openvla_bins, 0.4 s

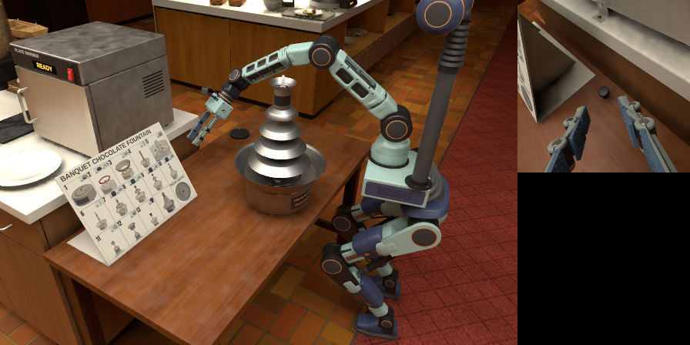R -247 -137 1639, -62 78 12, -47 -48 74, 44. Base. Camera 923, 1 -84 -54

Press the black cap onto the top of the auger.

101 162 132 128 124 124 81 128 128 128
